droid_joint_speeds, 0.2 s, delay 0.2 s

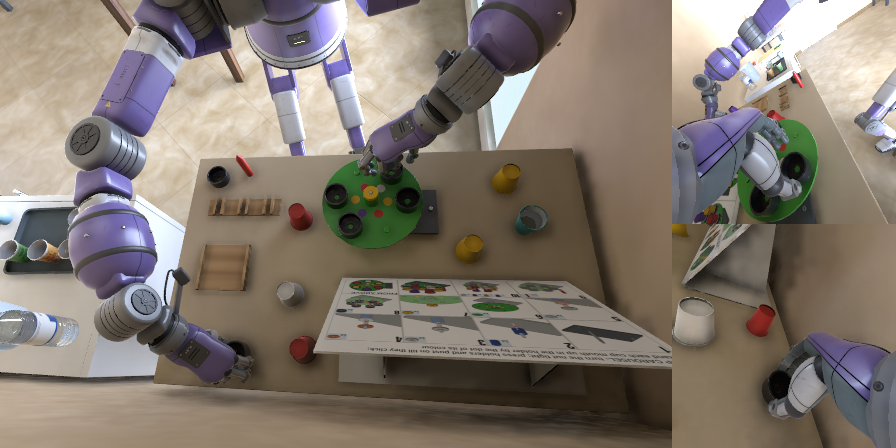R joints 114 39 -81 52 102 -55 -35, 701 -257 22, 0 0 -100, 77 64 1, 41, tips 15 15 125, 24 72 125, 6 72 125, -10 41 65. L joints -32 122 65 118 125 -52 -45, 429 117 109, 0 -1 -100, 1 100 -1, 59, tips 15 -10 124, 24 -84 126, 6 -84 125, -10 -40 66. Torso joints 312. Camera 782 16 721, -39 -4 -92, 20 97 -13

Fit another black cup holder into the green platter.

[0.28, 0.09, -0.27, 0.18, 0.14, -0.03, 0.16, 0.73, 0.005, 0.008, -0.001, 0.000, -0.007, -0.001, -0.004, -0.017, -0.002, 0.000, 0.000, -0.006, 0.17, -0.17, 0.09, -0.04, 0.16, -0.30, -0.08, 0.38, 0.000, 0.000, 0.000, 0.000, 0.000, 0.000, 0.000, 0.000, 0.000, 0.000, 0.000, 0.000, 0.000]
